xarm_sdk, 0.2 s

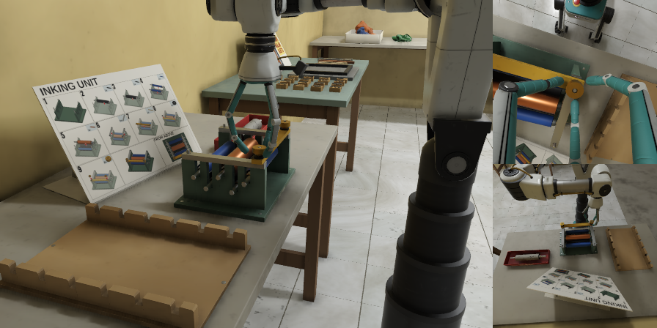R 377 5 155, 0 0 -100, 29 96 0, 43, tips 0 -28 199, 24 14 199, -24 14 199. Camera 179 836 457, 24 -90 -37, -97 -26 0
arm.set_servo_cartesian([376.6, 4.8, 154.9, 179.9, 0.0, 163.3])
arm.set_gripper_position(209)
arm.move_thumb(0.0, -27.7, 199.3)
arm.move_index(24.4, 13.8, 199.4)
arm.move_middle(-24.1, 14.1, 199.4)

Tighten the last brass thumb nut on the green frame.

arm.set_servo_cartesian([376.5, 4.6, 154.9, 179.9, 0.0, 163.2])
arm.set_gripper_position(186)
arm.move_thumb(0.0, -24.7, 199.3)
arm.move_index(21.4, 12.4, 199.4)
arm.move_middle(-21.1, 12.1, 199.4)
